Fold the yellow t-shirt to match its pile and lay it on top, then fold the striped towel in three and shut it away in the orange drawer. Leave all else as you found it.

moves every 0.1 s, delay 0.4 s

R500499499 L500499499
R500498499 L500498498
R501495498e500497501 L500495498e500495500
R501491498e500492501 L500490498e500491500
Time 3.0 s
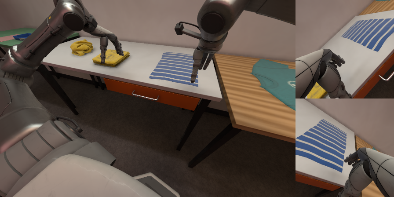C544 R550553344500600500554500584103t509490633i525612635m507613635r489613631e610513275 L455551380500600500446500416104t509510633i525388635m506387635r489387631e376548321 E532544

R500486498e500488501 L500486499e500486500
R500483499e499485501 L500482499e500483500
R500479499e499481501 L500478499e501479501
R501475499e499478500 L501474498e501476501
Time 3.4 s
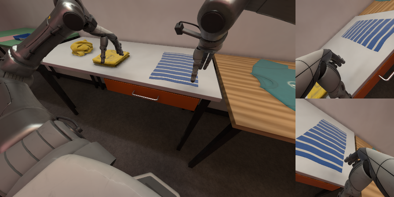C544 R550553344500600500554500584103t509490633i525612635m507613635r489613631e610513275 L455551380500600500446500416104t509510633i525388635m506387635r489387631e376549321 E532544

R500473498e499477500 L501473498e501474501
R500474498e499478501 L500474498e500475500
R500475498e499478501 L500475499e500476500
R500477499e499479501 L500477499e500478500
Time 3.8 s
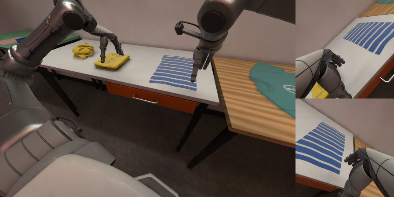C544 R550552344500600500554500584103t509490633i525612635m507613635r489613631e610513275 L455551380500600500446500416104t509510633i525388635m506387635r489387631e376548321 E532544

R500478499e499479501 L500478498e500478500
R500477499e499479501 L500477498e500478500
R501478498e500480501 L500478498e500479500
R501478498e500480501 L501477499e500478500
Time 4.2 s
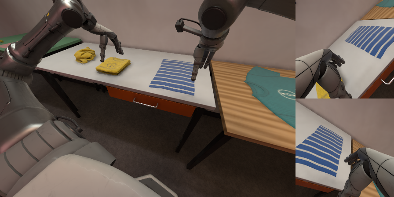C544 R550551344500600500554500584103t509490633i525612635m507613635r489613631e609512275 L455549380500600500446500416104t509510633i525388635m506387635r489387631e377547321 E532544

R500477498e499479501 L501476499e500477500
R500477499e499479501 L500477498e500478500
R500478499e499480501 L500478498e500479500
R500480498e500481501 L500479498e500479500
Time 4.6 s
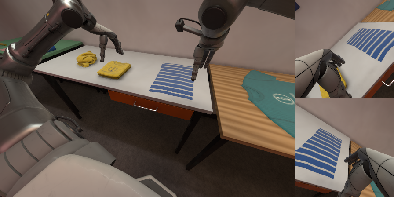C544 R550551344500600500554500584103t509490633i525612635m507613635r489613631e609512275 L455549380500600500446500416104t509510633i525388635m506387635r489387631e377547321 E532544

R500478498e499480501 L500477498e500478500
R501478498e499480501 L500478498e500478500
R501478498e499481501 L501479498e500479500
R500480499e499481501 L501479499e500480501
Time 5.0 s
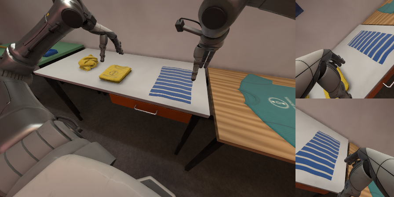C544 R550551344500600500554500584103t509490633i525612635m507613635r489613631e609513275 L455549380500600500446500416104t509510633i525388635m506387635r489387631e377548321 E532544

R500480499e499482501 L500479499e500480501
R500482498e500483502 L500481498e500482500
R501479498e500481501 L500479498e500479500
R500477498e499479501 L500477498e500477500
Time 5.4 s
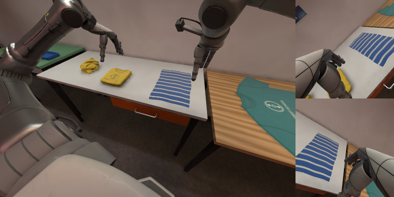C544 R550550344500600500554500584103t509490633i525612635m507613635r489613631e609513275 L455549380500600500446500416104t509510633i525388635m506387635r489387631e377548321 E532544

R500477498e499479501 L500477498e500477500
R500478498e499480501 L500478498e500478500
R501479499e499481501 L500479498e500479500
R501479499e499482501 L501479498e500480501
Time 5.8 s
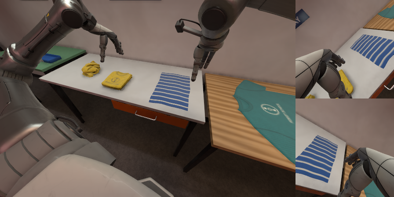C544 R550551344500600500554500584103t509490633i525612635m507613635r489613631e609512275 L455550380500600500446500416104t509510633i525388635m506387635r489387631e377547321 E532544

R500480498e499482501 L501480498e501480501
R500482498e499483502 L500481499e500481500
R500481498e500482502 L500480498e500480500
R500481498e500481502 L500481498e500481500
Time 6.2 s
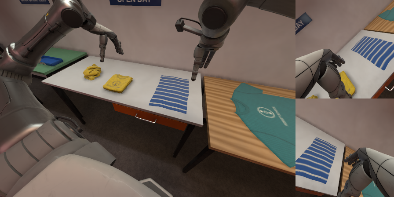C544 R550551344500600500554500584103t509490633i525612635m507613635r489613631e609513275 L455549379500600500446500416104t509510633i525388635m506387635r489387631e377548321 E532544

R501484498e500483502 L500484498e500483500
R501488498e500489501 L500488498e500487500
R501493499e499494501 L501492498
hold
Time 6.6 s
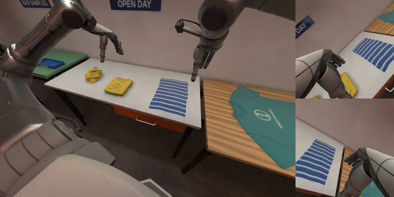C544 R550551344500600500554500584103t509490633i525612635m507613635r489613631e609513275 L455550379500600500446500416104t509510633i525388635m506387635r489387631e377549321 E532544

hold
R500498498
hold
L500498498
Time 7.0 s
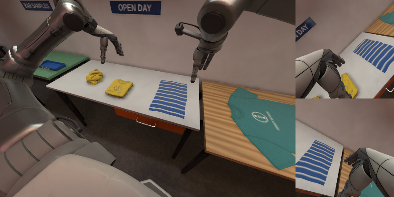C544 R550553344500600500554500584103t509490633i525612635m507613635r489613631e610513275 L455551380500600500446500416104t509510633i525388635m506387635r489387631e376549321 E532544

E504500
E524502
E555504
E586506
E600506
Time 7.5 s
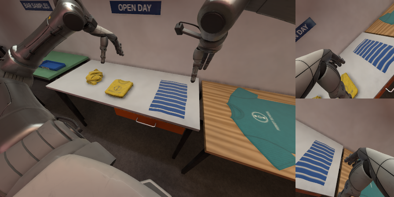C544 R550553344500600500554500584103t509490633i525612635m507613635r489613631e610513275 L455551379500600500446500416104t509510633i525388635m506387635r489387631e376548321 E532544

E593506
E565504
hold
hold
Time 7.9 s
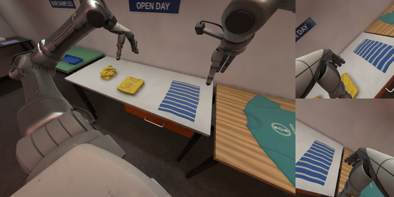C545 R564552337500600500564500577103t509490633i525612635m507613635r489613631e615512261 L474551384500600500436500423104t509510633i525388635m506387635r489387631e389548336 E540545

hold
hold
hold
R499499498
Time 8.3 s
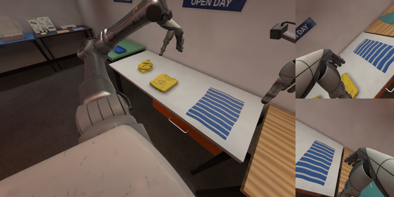C546 R599552307500600500587500550103t509490633i525612635m507613635r489613631e619512219 L531550383500600500413500450104t509510633i525388635m506387635r489387631e434548368 E560546

hold
B500501500
B501505501
B501509501
B501513502
B502516502
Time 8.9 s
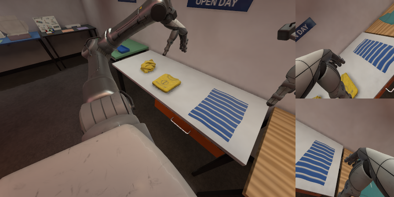C546 R601552304500600500588500547103t509490633i525612635m507613635r489613631e619512215 L536550383500600500412500453104t509510633i525388635m506387635r489387631e438547370 E562546

B503521503
B503524504
B503528504
B504532505
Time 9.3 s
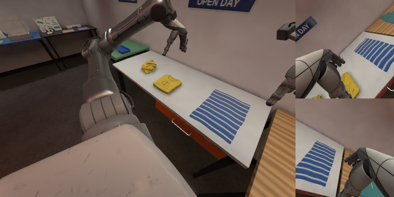C546 R601552305500600500588500547103t509490633i525612635m507613635r489613631e619512215 L535550383500600500412500453104t509510633i525388635m506387635r489387631e439548370 E562546

B504536505
B504539506
B505542506
B505545507
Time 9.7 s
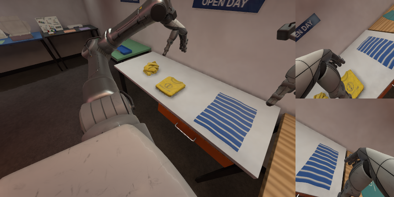C546 R601552305500600500588500547103t509490633i525612635m507613635r489613631e619512214 L535550383500600500412500453104t509510633i525388635m506387635r489387631e439548369 E562546

B505548507
B506551507
B506554508
B506556508
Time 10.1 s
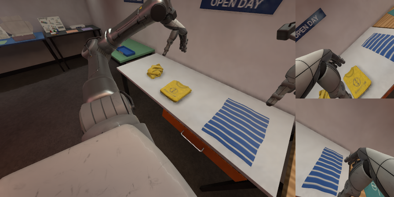C546 R601552305500600500588500547103t509490633i525612635m507613635r489613631e620512214 L535550383500600500412500453104t509510633i525388635m506387635r489387631e440548368 E562546

B506558508
B507561509
B507562509
B507564509
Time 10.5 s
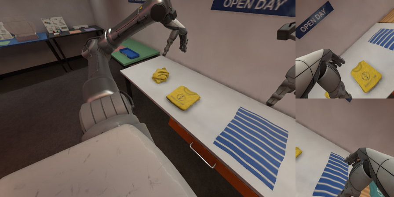C546 R601552305500600500588500547103t509490633i525612635m507613635r489613631e619512216 L535550383500600500412500453104t509510633i525388635m506387635r489387631e438548370 E562546

B507565510
B508566510
B508567510
B507568510
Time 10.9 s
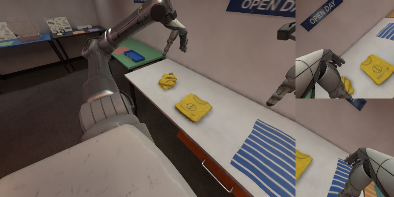C546 R601552305500600500588500547103t509490633i525612635m507613635r489613631e620512212 L535550383500600500412500453104t509510633i525388635m506387635r489387631e440548367 E562546

B507569510
B508569510
B508568510
B507568510
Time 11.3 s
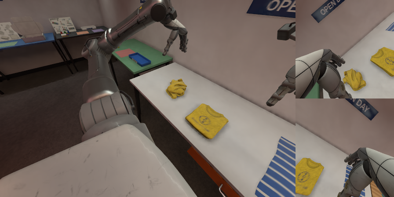C546 R601552305500600500588500547103t509490633i525612635m507613635r489613631e620512212 L536550383500600500412500453104t509510633i525388635m506387635r489387631e440548367 E562546

B507567510
B507567510
B507565510
B507565509
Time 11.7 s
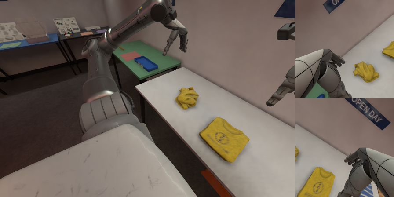C546 R601552305500600500588500547103t509490633i525612635m507613635r489613631e619512215 L536550383500600500412500453104t509510633i525388635m506387635r489387631e439548370 E562546

B507563509
B507562509
B507559509
B507558508
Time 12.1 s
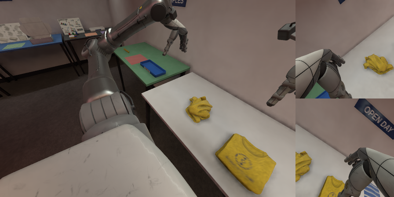C546 R601552304500600500588500547103t509490633i525612635m507613635r489613631e620512212 L536550382500600500412500453104t509510633i525388635m506387635r489387631e440547367 E562546

B506555508
B506552508
B506550508
B506548507
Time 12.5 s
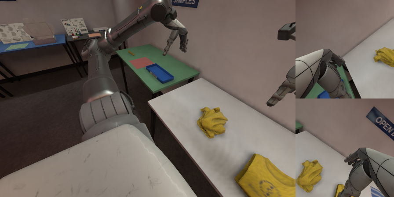C546 R601552304500600500588500547103t509490633i525612635m507613635r489613631e620512212 L536550382500600500412500453104t509510633i525388635m506387635r489387631e440547367 E562546

B505544506
B504541506
B504537505
B504534505
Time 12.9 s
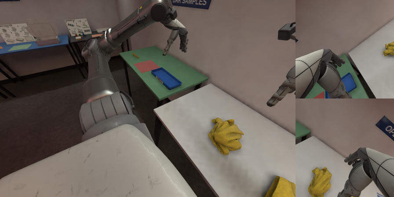C546 R601552304500600500588500547103t509490633i525612635m507613635r489613631e620512212 L536550382500600500412500453104t509510633i525388635m506387635r489387631e440547368 E562546

B504531505
B503527504
B502523503
B502519503
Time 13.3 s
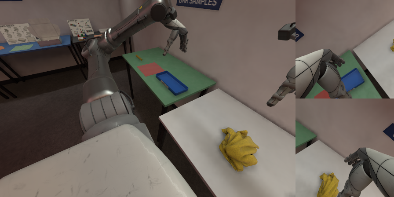C546 R601552304500600500588500547103t509490633i525612635m507613635r489613631e619512215 L536551382500600500412500453104t509510633i525388635m506387635r489387631e439547369 E562546

B502515502
R500499497 B501511501
B501507501
hold
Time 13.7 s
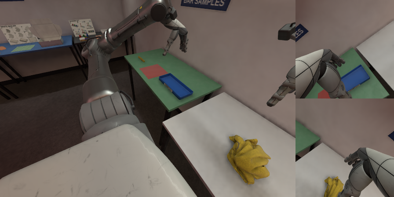C546 R601552304500600500588500547103t509490633i525612635m507613635r489613631e620512214 L536551382500600500412500453104t509510633i525388635m506387635r489387631e439547369 E562546

hold
hold
hold
hold
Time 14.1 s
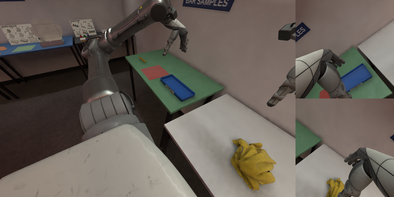C546 R601552304500600500588500547103t509490633i525612635m507613635r489613631e619512214 L536550382500600500412500453104t509510633i525388635m506387635r489387631e439547370 E562546

hold
hold
hold
hold
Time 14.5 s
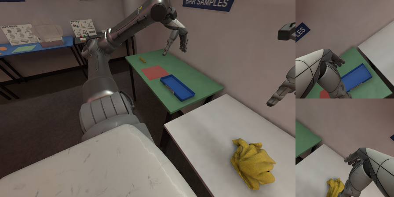C546 R601552304500600500588500547103t509490633i525612635m507613635r489613631e619512216 L536550383500600500412500453104t509510633i525388635m506387635r489387631e438547370 E562546

E494500
E475502
E444504
E409506
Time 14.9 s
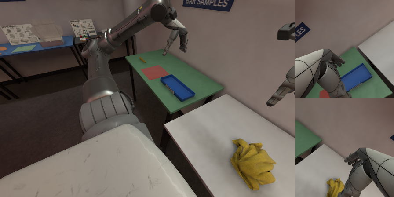C546 R601552304500600500588500547103t509490633i525612635m507613635r489613631e619512215 L536550383500600500412500453104t509510633i525388635m506387635r489387631e438547370 E562546

E379508
E360509
E353509
E361509
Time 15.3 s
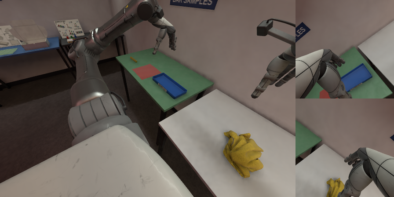C547 R590552317500600500581500558103t509490633i525612635m507613635r489613631e620512231 L515550386500600500419500442104t509510633i525388635m506387635r489387631e421547361 E555547

E382508
E413506
hold
hold
